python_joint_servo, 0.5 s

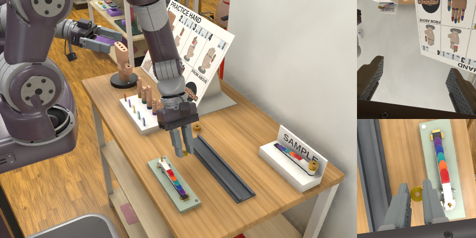R joints -8 20 47 98 127 -29 148, 376 -231 76, 0 -40 -92, -100 -1 0, 21. L joints 50 14 51 125 -89 -79 -9, 342 184 227, 74 -64 -18, 65 76 -3, 94. Torso joints 690. Base. Camera 44 -811 668, 38 71 -59, 88 -47 0
right.servo_j([-0.143, 0.344, 0.824, 1.705, 2.220, -0.515, 2.574])
right.gripper.move(0.021)
left.servo_j([0.876, 0.244, 0.899, 2.189, -1.555, -1.386, -0.159])
left.gripper.move(0.094)
torso.move(0.690)
base.move(0.000, 0.000, 0.000)

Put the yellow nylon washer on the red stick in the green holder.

right.servo_j([-0.181, 0.355, 0.839, 1.699, 2.229, -0.511, 2.608])
right.gripper.move(0.010)
left.servo_j([0.877, 0.244, 0.899, 2.189, -1.557, -1.386, -0.159])
base.move(0.000, 0.000, 0.001)
